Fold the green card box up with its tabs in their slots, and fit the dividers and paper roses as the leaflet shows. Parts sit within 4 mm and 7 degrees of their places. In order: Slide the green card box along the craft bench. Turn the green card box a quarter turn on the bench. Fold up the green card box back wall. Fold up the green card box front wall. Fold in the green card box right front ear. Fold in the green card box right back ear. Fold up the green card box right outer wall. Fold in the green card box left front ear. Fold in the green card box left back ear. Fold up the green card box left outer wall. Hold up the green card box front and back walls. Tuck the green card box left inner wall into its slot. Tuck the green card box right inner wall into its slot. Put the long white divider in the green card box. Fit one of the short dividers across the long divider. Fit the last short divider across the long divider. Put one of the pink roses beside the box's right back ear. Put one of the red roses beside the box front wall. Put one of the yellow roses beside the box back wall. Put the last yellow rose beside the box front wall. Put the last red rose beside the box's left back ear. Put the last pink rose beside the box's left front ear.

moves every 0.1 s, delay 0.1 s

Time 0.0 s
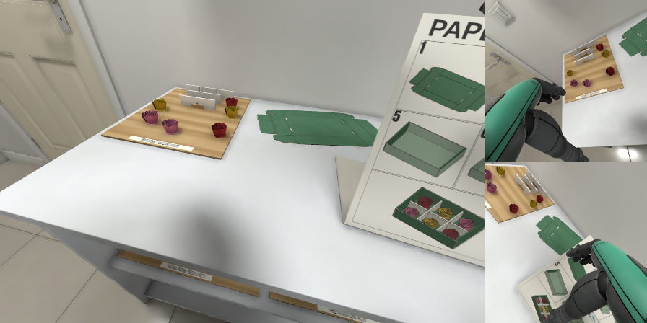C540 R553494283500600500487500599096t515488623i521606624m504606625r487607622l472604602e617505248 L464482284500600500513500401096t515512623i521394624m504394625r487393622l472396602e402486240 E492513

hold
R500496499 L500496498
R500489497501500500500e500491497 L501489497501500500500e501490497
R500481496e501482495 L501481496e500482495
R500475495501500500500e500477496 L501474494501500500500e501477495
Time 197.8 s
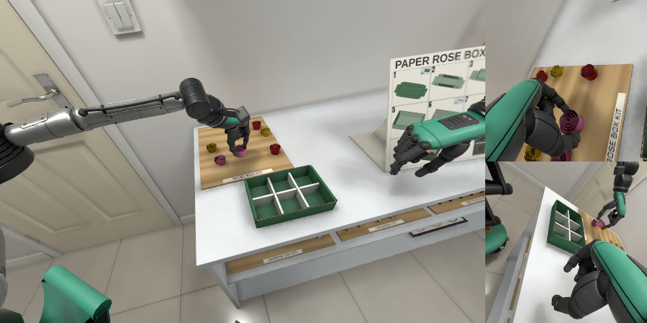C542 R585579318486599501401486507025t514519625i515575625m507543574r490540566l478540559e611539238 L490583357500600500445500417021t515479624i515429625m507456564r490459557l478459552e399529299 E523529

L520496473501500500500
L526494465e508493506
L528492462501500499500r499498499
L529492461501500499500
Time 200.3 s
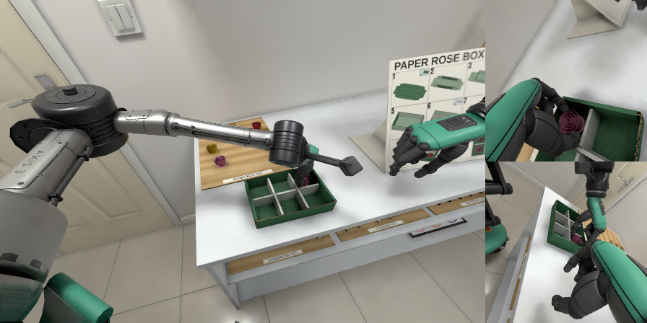C542 R585580318486599501401486507025t514519625i515575625m507543574r490540566l478540559e611539238 L533593332504600506445507417022t515479624i515429625m507455563r490457556l478458551e433530315 E523529

L500503500
L500501499t500491498i501509498
Lt500497500i500503500
Lt500501500i500499500
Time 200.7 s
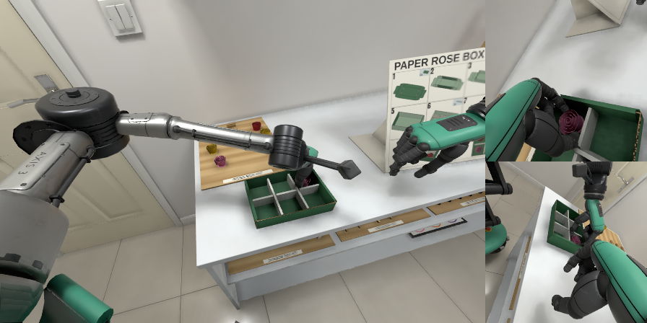C542 R585580318486599501401486507025t514519625i515575625m507543574r490540566l478540559e611539238 L533595332504600506445507417022t515479624i515429625m507455563r490457556l478458551e433531315 E523529

Lt500501500i500499500
Lt500502500i500498500
Lt500502500i500498500
hold
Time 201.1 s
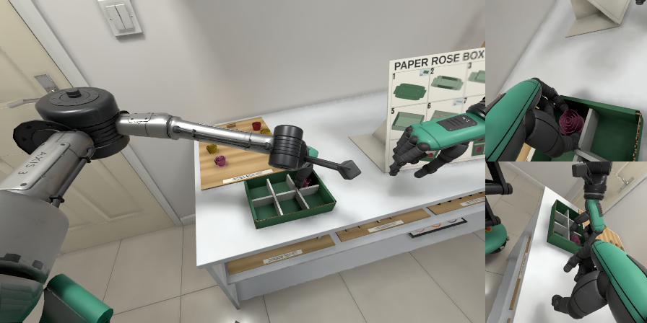C542 R585580318486599501401486507025t514519625i515575625m507543574r490540566l478540559e611539238 L533595332504600506445507417025t515481624i515427626m507455563r490457556l478458551e433531315 E523529

Lt500502500
hold
Lt500502500
L500498500i501499500
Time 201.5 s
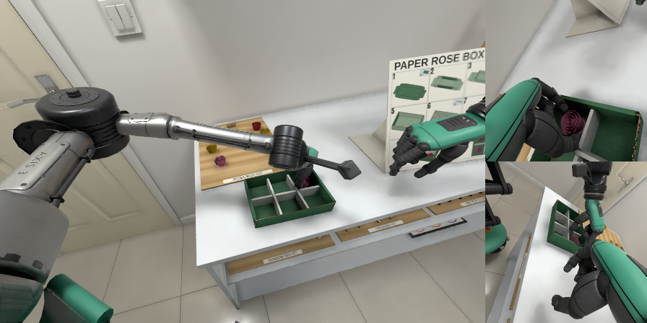C542 R585580318486599501401486507025t514519625i515575625m507543574r490540566l478540559e611539238 L533595332504600506445507417027t515482624i515426626m507455563r490457556l478458551e433531315 E523529

L500493500
L500487500e499491500
L500484500t500499500i500499500m500501504r500502504l501502502
L500483499t500498500m500501507l501502503
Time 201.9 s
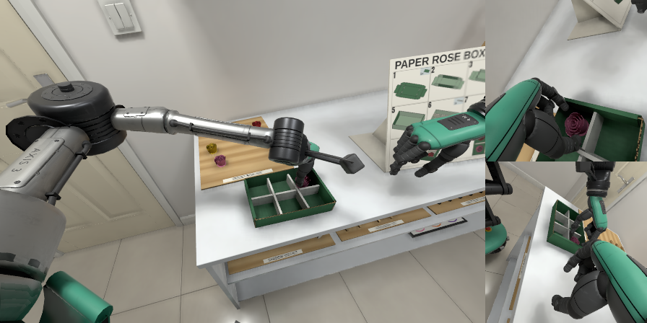C542 R585579318486599501401486507025t514519625i515575625m507543574r490540566l478540559e611539238 L533590332505600506445507417028t515483624i515425626m507455563r490457556l478458551e433529315 E523529

L500478499m500502507r500502507l501502506
L499477499m500500506
L499485499m500500504r500500504l500501503
L500495500r500500502l500500502
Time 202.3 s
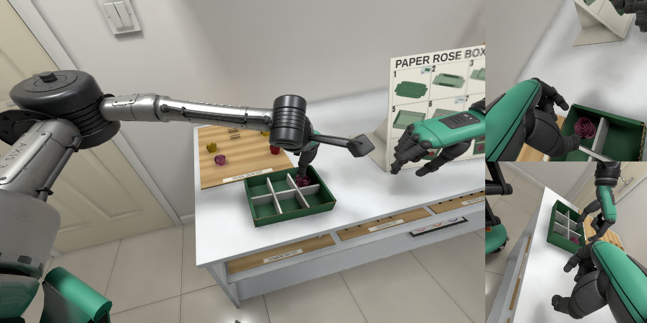C543 R585579318486599501401486507025t514519625i515575625m507543574r490540566l478540559e612539238 L533582332505600506445508417026t515482624i515425626m507457572r490459563l479461557e432525314 E523529

Lr500500502l500500502
Lm500500501
L499500503t500502500i500498500r500500501
L492501519497500497500
